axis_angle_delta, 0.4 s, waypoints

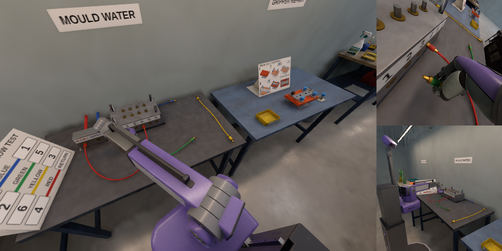R 681 97 66, 15 11 -98, -21 -97 -14, 11, tips 13 33 123, 24 60 122, 6 59 123, -8 28 66, -17 30 61. Base. Camera 19 125 808, 53 -40 -75, -60 -80 0

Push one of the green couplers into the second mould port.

position: 3.2 -1.2 -0.3; rotation: 0.10 0.51 -0.85 7.9; gripper: 0.0; thumb: 0.3 1.5 -0.5; index: -0.1 -0.6 -0.1; middle: 0.0 -0.8 -0.3; ring: -0.1 0.0 -0.3; little: 0.2 0.1 0.2
